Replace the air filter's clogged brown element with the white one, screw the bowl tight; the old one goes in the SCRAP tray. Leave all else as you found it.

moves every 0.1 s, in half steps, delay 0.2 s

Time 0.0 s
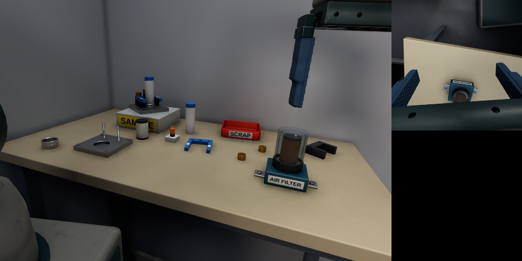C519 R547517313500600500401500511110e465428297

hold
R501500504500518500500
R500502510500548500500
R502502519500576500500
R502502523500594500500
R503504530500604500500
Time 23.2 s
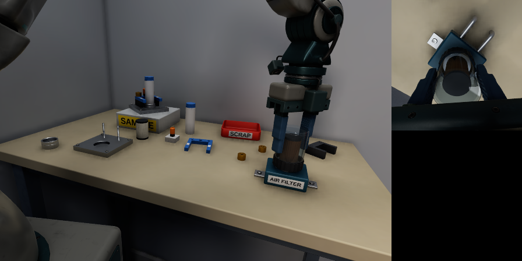C519 R552548356500600499578500563055e484441326

R504498499502396499500
R504498499503396500500
R504496499501394502500
R504496499501394502500
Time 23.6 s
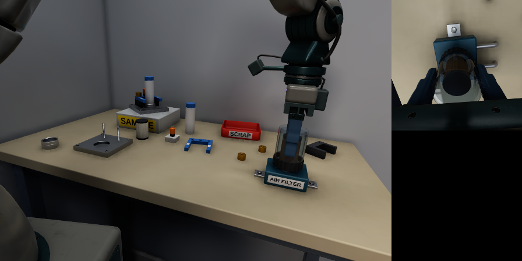C519 R552548356500600499509501600055e486441321

R504496499501394502500
R504496499501394502500
R506496501501394502500
R506496501501394502500e519502473
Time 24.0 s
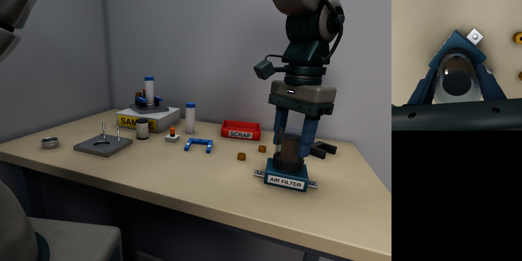C519 R552548355500600500442501582055e489441317

R504496502501396502500
R503496500501396502500
R503496500500394500500
R503496500500394500500
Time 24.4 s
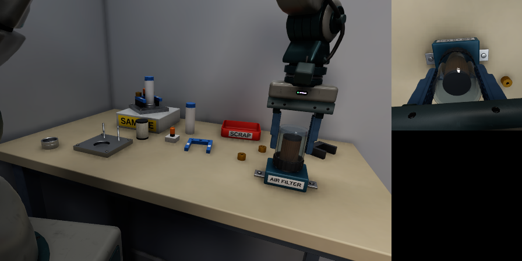C519 R552548355500600500401500516055e492441311

R503496500500394500500
R503496500498394501500e521508472
R502494499498394501500
R502494499498394501500
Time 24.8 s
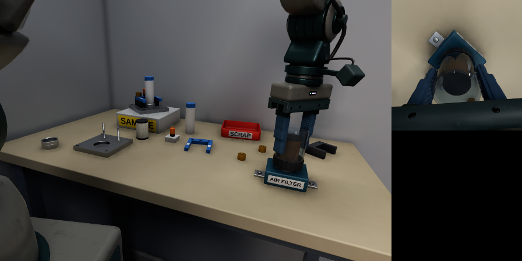C519 R552548356500600500427500432055e496442306

R502494499498394501500
R502494499498394501500
R500494497498394501500
R500494497498398501500
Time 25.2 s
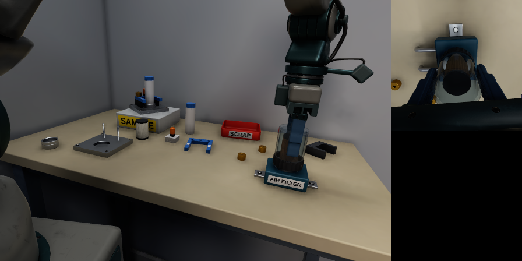C519 R552548356500600500488500401055e500444301

R500498497500414500500
R500502497500436500500
R500502497499466498500
R500500497497488500500
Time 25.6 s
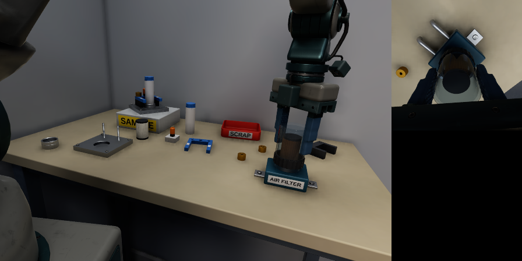C519 R552547356500600501555501416055e503446296

hold
hold
R500482497
R500460497
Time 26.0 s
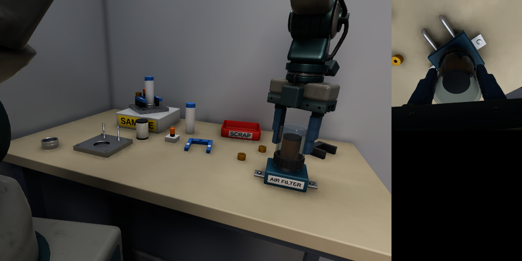C519 R552547356500600500563500423055e503446296

R499436498500502500500
R497426500
R497436500
R498456501
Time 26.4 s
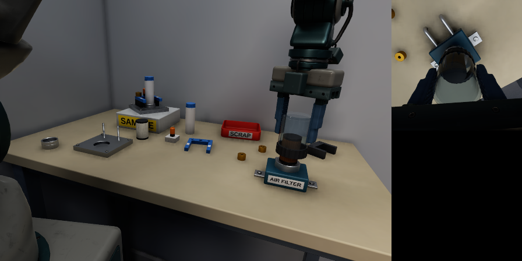C519 R552535355500600500563500422055e498442295

R500478500
Re504502495
hold
hold
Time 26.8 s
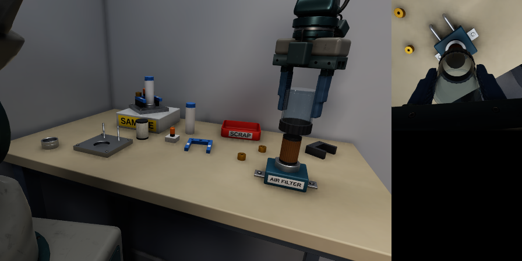C519 R552529355500600500562500422055e496441294

R487494500
R470488497
R442498493
R421518492
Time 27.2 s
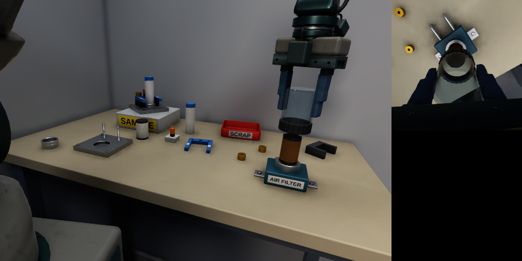C519 R549528355500600500562500422055e494440293

R413538491
R417554490
R434574492
R456588495
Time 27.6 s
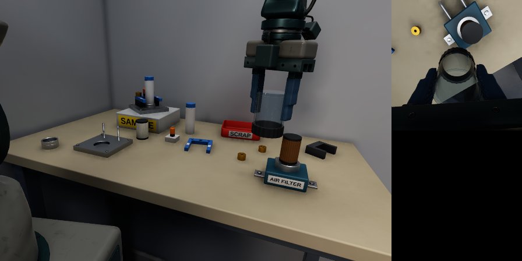C519 R532535354500600500562500422055e484434293

R479586498
R492572499
R497548500
R500530500499500498515
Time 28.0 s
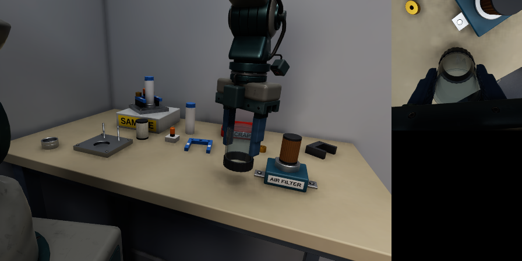C519 R526552353500600500562500422055e490437296

hold
R500504500500500500500
hold
hold
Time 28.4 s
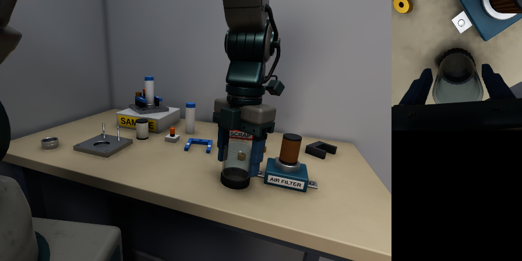C519 R525557353500600500562500422070e492439297

hold
R500480500
R500458500
R499438498
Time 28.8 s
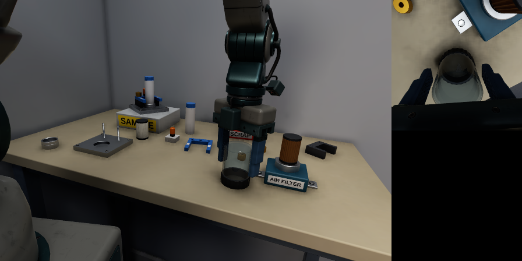C519 R525554353500600500563500422070e491438297

R503430500
R522436503
R545450506
R573470510
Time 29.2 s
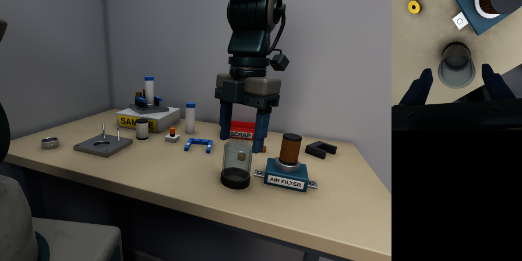C519 R527542353500600500562500422070e484434294

R592486513500500500488
R592498513e568540501
R577508509
R549520505
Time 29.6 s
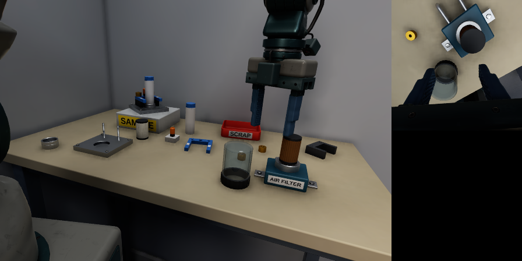C519 R545538355500600500563500422058e495440294

R522532503
R508536501
R501536502
R498522501
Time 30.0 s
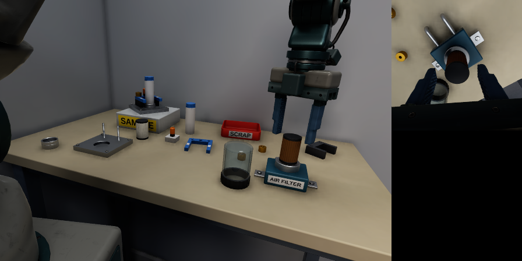C519 R552544356500600500563500422058e502445295

hold
R499500498
R500500500500500500460
R500500500500500500460
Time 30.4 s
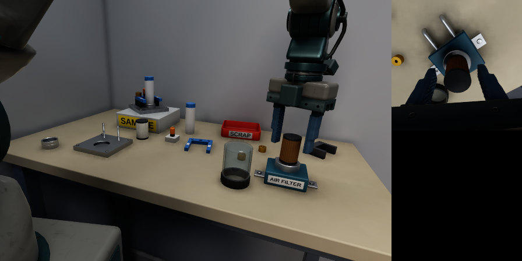C519 R552547356500600500563500422058e503446296

R500500500500500500460
R500500500500500500490
R500500500500500500490
R500500500500500500490
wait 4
R499480498500504500500
R498462501500508500500
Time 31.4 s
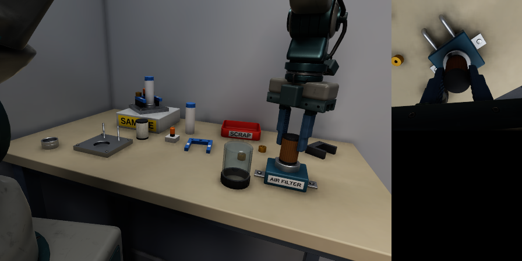C519 R552546356500600500562500422034e503446296

R497450510500510500500
R496452521500510500500
R490466550500512500500
R485482576500512500500
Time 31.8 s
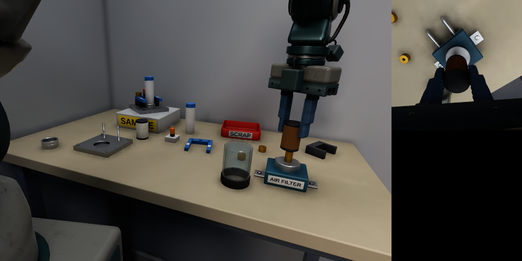C519 R552537358500600500557500418034e500443297

R484498595500512500500
R483506600500512500500
R482508602500512500500
R482510602502512499500
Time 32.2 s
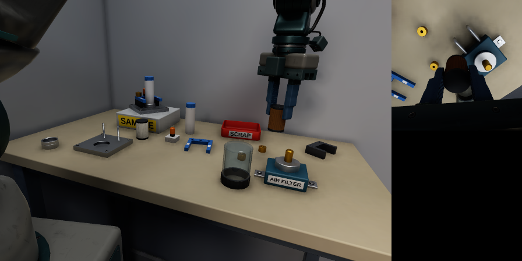C519 R549536377500600499549500413034e503448308

R482510602502512499500
R482512602500512500500
R482514602500510500500
R482516599502510499500
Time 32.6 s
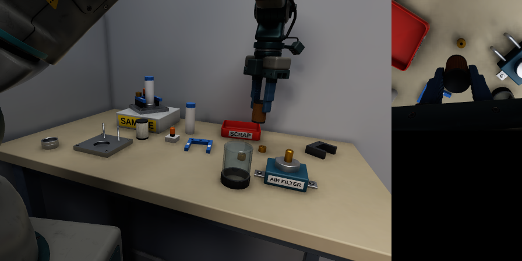C519 R545538400500600499541500409034e506456325

R483520593502512499500
R484528582502512499500
R489532556500510500500
R496530528500508500500
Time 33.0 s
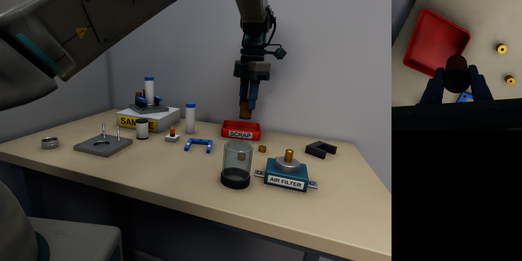C519 R541543420500600500533500406034e505468342

R500516510
hold
R500500500
R500500500
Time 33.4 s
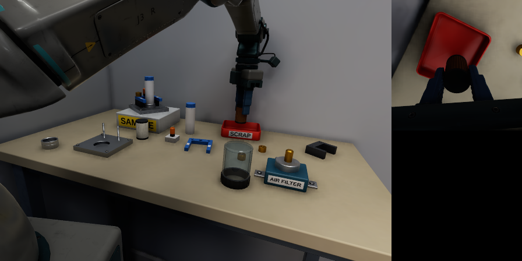C519 R541547424500600500530500404034e505472346

R500502500
R497512500
R497526500
R500536500
R500540500
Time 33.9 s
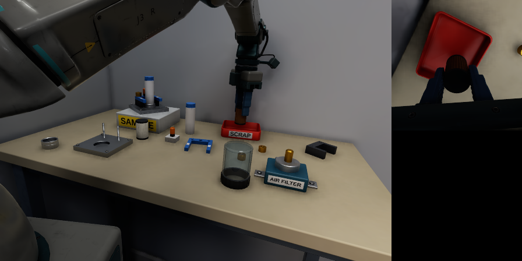C519 R541551424500600500530500404034e505472346

R500532500e509512496
R500520500502500499514
hold
R498502501
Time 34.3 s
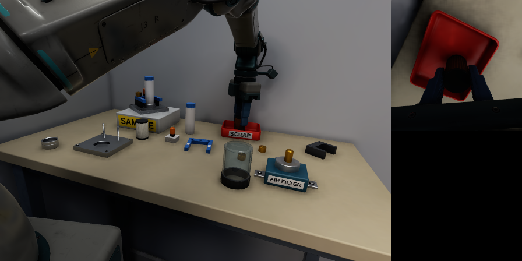C519 R541557424500600500530500404047e507475346

hold
hold
hold
R499478498500494500500
R499454498500488500500
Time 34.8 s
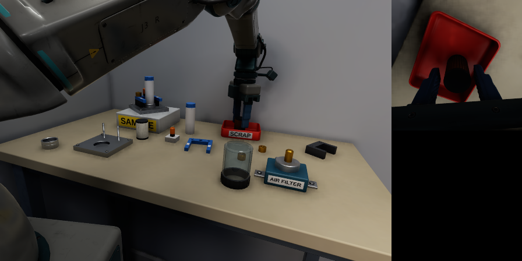C519 R541557424500600500530500404048e507475346

R490428497500482500500
R475418494498478501500
R446430488500476500500
R420452483500476500500
